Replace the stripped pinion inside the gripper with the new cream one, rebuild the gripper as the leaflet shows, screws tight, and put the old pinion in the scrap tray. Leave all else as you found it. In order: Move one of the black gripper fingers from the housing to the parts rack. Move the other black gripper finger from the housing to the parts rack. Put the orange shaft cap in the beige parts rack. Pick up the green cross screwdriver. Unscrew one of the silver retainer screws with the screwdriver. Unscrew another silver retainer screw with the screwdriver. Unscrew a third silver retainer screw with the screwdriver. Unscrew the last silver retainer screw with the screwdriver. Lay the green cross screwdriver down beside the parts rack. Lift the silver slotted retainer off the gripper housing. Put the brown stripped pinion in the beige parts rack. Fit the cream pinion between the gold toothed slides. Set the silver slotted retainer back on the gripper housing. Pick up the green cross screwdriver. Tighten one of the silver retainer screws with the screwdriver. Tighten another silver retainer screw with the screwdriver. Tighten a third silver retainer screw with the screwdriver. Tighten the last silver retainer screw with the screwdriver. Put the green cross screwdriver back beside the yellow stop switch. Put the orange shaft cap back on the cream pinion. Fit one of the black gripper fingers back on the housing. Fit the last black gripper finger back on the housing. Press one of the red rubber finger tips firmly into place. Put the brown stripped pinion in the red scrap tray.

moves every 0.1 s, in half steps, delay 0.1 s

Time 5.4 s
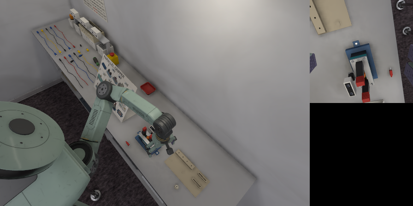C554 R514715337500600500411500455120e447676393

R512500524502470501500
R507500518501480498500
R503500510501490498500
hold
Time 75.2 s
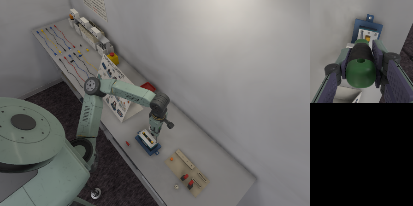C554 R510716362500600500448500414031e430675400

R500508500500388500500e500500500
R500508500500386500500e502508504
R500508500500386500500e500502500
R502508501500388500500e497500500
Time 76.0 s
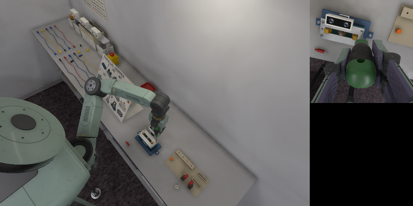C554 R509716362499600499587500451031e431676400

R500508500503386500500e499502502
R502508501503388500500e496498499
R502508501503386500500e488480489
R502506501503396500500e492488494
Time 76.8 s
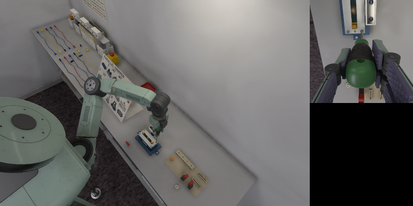C554 R510715362500600499580501561031e430674400

R500500500500606500500e521538515
R500502500500610500500
R501500498500610500500
R501500498500612500500e514520508
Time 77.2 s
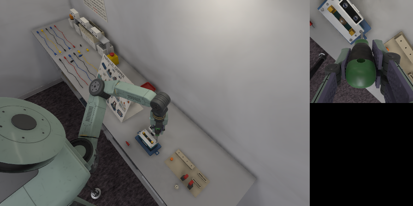C554 R510715362500600500600500490031e434681403

R500500500500610500500e497492498
R498498499500610500500e497494498
R498498499500610500500e500500500
R502500501500608500500e500500500
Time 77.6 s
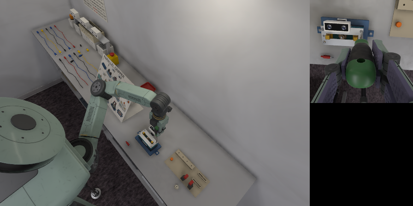C554 R510715362500600500562500422031e435683403

R500500500500608500500e502504501
R500500500500610500500e500502500
R500500500500610500500e502504501
R500500500499612502500e500500500
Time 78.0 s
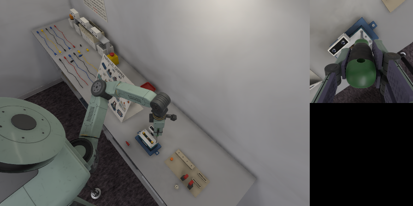C554 R510715362500600500489500401031e436684404

R500500500497612500500e497492498
R500500500500612500500e497496500
R500500500500610500500e499500502
R500500500500608500500e500500500
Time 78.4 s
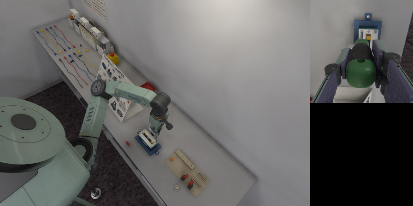C554 R510715362500600500421500438031e436684404

R500500500500612500500e502504501
R500498500498610499500e498500499
R500500500499610502500e502504501
R500500500500610500500e500500500
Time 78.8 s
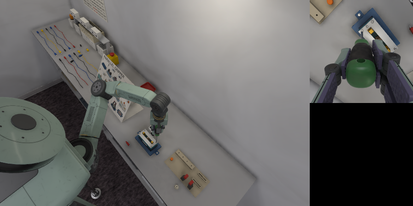C554 R510715362500600500401500513031e436684404

R501500498500610500500e497492498
R500500500500602500500e502502501
R500506500500566500500
R500514500
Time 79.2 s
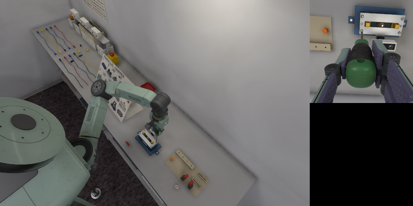C554 R510715362500600500436500577031e436684404

R500512500
R499506502500500500500
hold
hold
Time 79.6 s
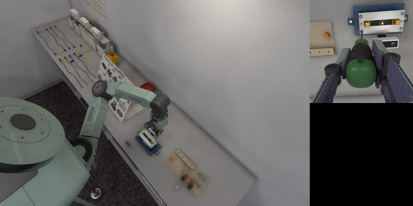C554 R510716362500600500440500580031e436686404

R499506502502484501500
R497506500502464501500
R496506502502432501500
R497506500500408503500e473454483
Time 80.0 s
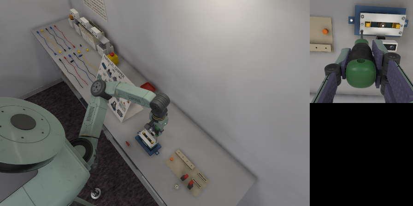C554 R510716362501600500428500569031e435685404

R499506502500392503500
R499506502500390503500e486470488
R499506502500390503500e493488495
R499506502500392503500e498498499
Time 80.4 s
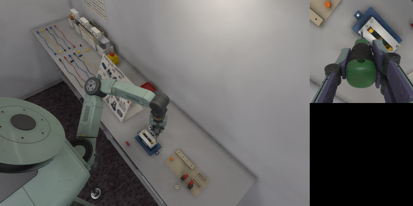C554 R510716362501600500400501502031e430676401

R498506499500392503500e500500500
R498506499500390503500e502502501
R500508500499390502500e500504503
R499508502499388502500e500506503
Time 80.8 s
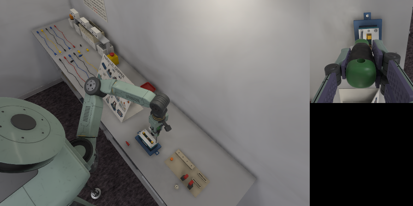C554 R510716362500600500426500432031e430676401

R500508500499388502500e497498500
R500508500500390500500e499502502
R500508500500390500500e502510504
R500508500500392500500e499504502
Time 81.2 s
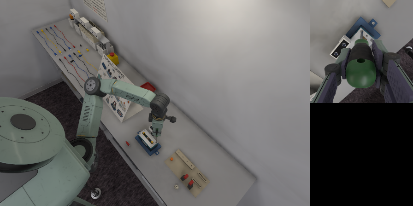C554 R509716362500600500496500400031e430675400

R500508500500392500500e499504502
R500508500500390500500e497498500
R500508500500392500500e499502502
R502508501500390500500e501510506
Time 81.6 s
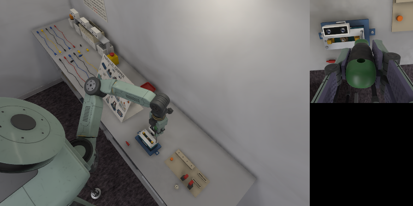C554 R509716362500600500566500425031e431676400

R502508501500390500500e499506502
R502508501500392500500e497500500
R500508500503390500500e497500500
R500508500503390500500e493496500
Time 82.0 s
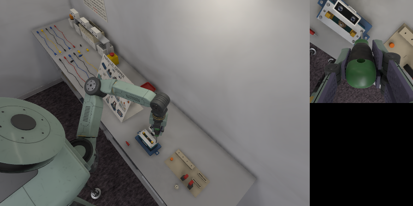C554 R509716362499600499600500492031e431676400

R500508503502390501500e489484492
R500506503500396500500e492488494
R502500501502432501500
R504492501502480501500
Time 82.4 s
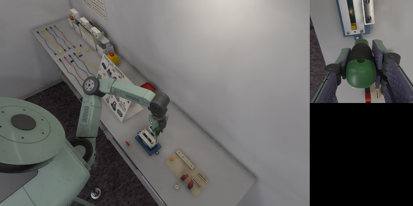C554 R509716362500600499580501560031e429674399

R503490500502538501500e516518509
R500494500501582498500
R500500500501606498500e521542519
R502500501500610500500
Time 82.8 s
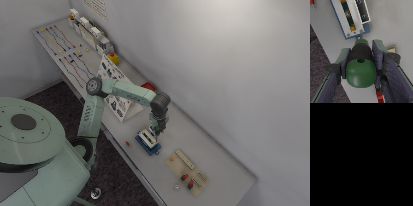C554 R510715362500600500596500529031e432677401

R500500500500610500500e521536512
R500500500500610500500e510520507
R500500500500608500500e502502501
R500498500499610502500e504504501
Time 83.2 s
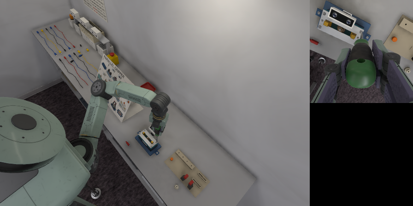C554 R510715362500600500588500452031e436684404

R500500500499608502500e500500500
R500500500500610500500e494494498
R498500499500610500500e497498500
R498500499498610499500e498498499
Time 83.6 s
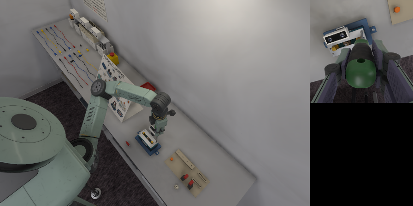C554 R510715362500600500528501404031e436683403

R500500500498610499500e502504501
R500500500500612500500e502502501
R500500500500612500500e503500500
R502500501500612500500e503502500
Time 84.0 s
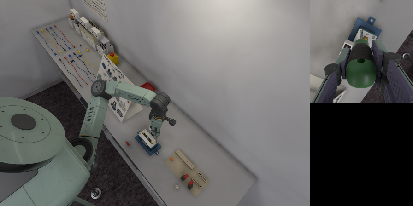C554 R510715362500600500451500413031e436684404

R500500500500610500500e500500500
R500500500500610500500e497492498
R500498500500610500500e500498500
R500498500499612502500e498498499
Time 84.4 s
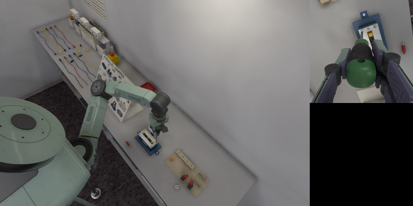C554 R510715362500600500403500474031e435684404

R500500500499610502500e503502500
R500500500500610500500e500502500
R500500500498610499500e500500500
R500502500500602500500e502502501
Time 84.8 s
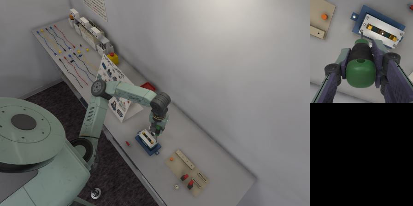C554 R510715362500600500413500550031e436684404

R500508500500568500500
R500514500
R500510500500504500500
hold
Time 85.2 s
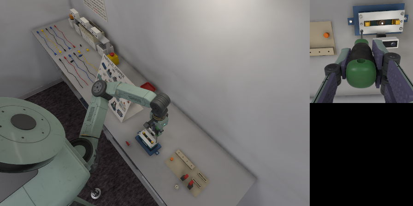C554 R510716362500600500440500580031e436686404

hold
R497506500500484500500
R496506502500464500500
R497506500500434503500
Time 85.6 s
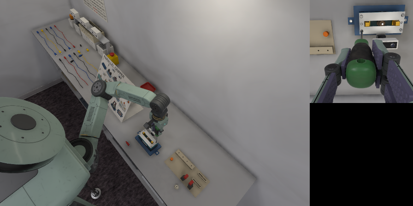C554 R510716362501600500434501575031e436685404

R497506500500408503500e476452483
R497506500500396503500
R497506500500390503500e485470487
R500506500500390503500e501498498
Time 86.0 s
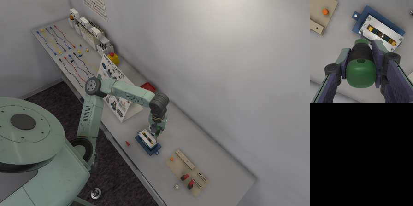C554 R509716362501600500402501521031e431677401

R500506500499390502500e503500500
R499506502499390502500e502502501
R498506499499390502500e498498499
R500506500499392502500e500502500
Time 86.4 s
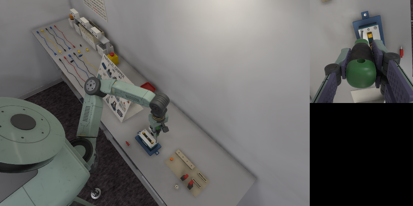C554 R509716362500600500415501447031e430676401

R500506500499390502500e502508504
R500508500499388502500e500504503
R500508500500390500500e499502502
R500508500500390500500e499504502
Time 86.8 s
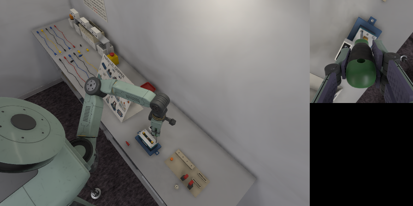C554 R509716362500600500476500403031e431676401

R500508500500390500500e500506503
R500508500500390500500e500506503
R500508500500392500500e499506504
R500508500500390500500e496498499
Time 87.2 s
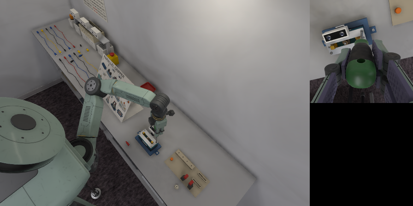C554 R509716362500600500551500414031e431676401

R502508501500390500500e497500500
R502508501500392500500e502508504
R502508501500390500500e499502502
R499508502500390500500e499504502
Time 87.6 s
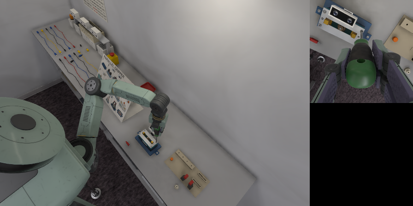C554 R509716362500600500596500473031e431676401

R499508502502390501500e493492495
R499508502502390501500e497496498
R502506501502398501500e495486494
R502500501502434501500
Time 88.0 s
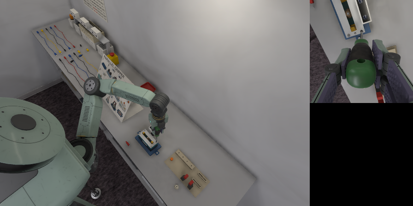C554 R509716362500600499588500548031e430675400

R503492502502480501500
R502490501502536501500
R502494501501582498500
R500500500500606500500
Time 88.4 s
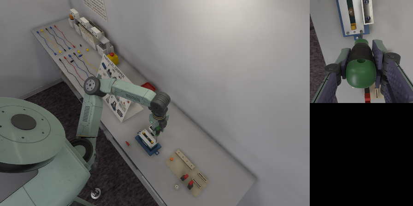C554 R510715362500600500588500548031e430674400

R500500500500610500500
R501500498500610500500e521536512
R501500498500610500500e511516505
R500500500500608500500e503500500
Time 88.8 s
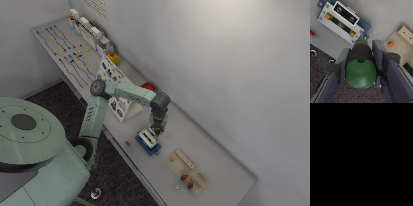C554 R510715362500600500596500471031e435683403

R500498500500610500500e503506502
R500500500500610500500e500500500
R500500500499612502500e502502501
R500500500499608502500e500500500
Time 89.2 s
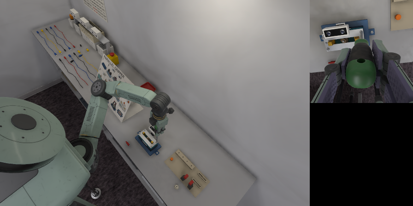C554 R510715362500600500545500411031e436684404

R500500500498608499500e500502500
R500500500500612500500e497498500
R500500500500612500500e498496499
R500500500500608500500e497494498
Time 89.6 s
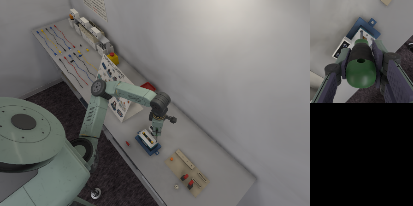C554 R510715362500600500469500405031e436684404

R500500500498610499500e502504501
R500498500498612499500e500500500
R500500500500612500500e502504501
R500500500500608500500e503500500
